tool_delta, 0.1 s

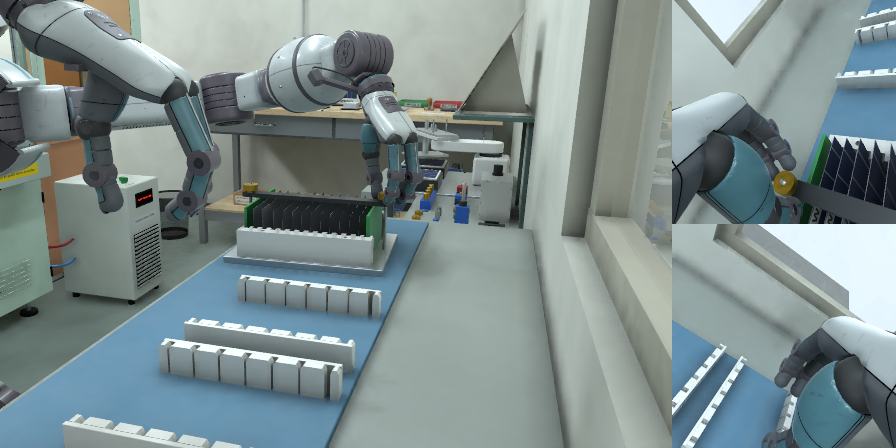R -169 127 535, 0 100 0, 97 0 -25, 52, tips 21 22 153, 34 94 154, 9 94 154. L 90 226 1012, -1 100 1, -52 -1 85, 29, tips 22 -33 153, 34 -83 154, 9 -83 155. Base. Camera 351, 0 27 96, 100 -2 0

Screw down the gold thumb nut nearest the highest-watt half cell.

R500500500500500500501t499500500i500500500m500500500 L500500500500500500492t500496500i500504500m500506499 B500500500
